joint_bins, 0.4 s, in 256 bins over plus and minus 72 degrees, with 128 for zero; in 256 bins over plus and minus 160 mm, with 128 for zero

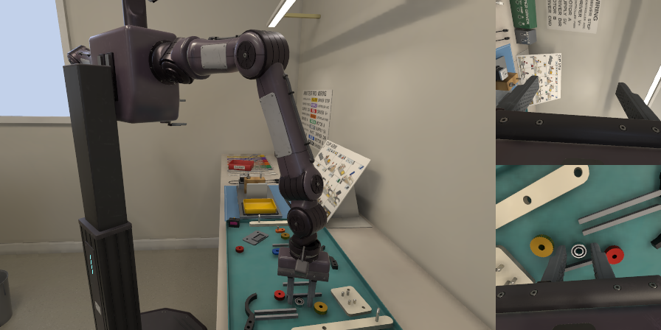R joints 51 94 -136 76 -6 17 53, 75 -650 879, 0 1 -100, -53 85 0, 34. L joints 27 104 -81 119 47 34 -13, 430 302 1241, 71 -71 0, 0 0 100, 110. Torso joints 930. Base. Camera -413 -919 1349, 72 65 -26, 67 -74 2

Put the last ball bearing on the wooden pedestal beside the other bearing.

128 128 128 128 128 127 128 62 128 128 128 128 128 128 128 255 128 128 128 128
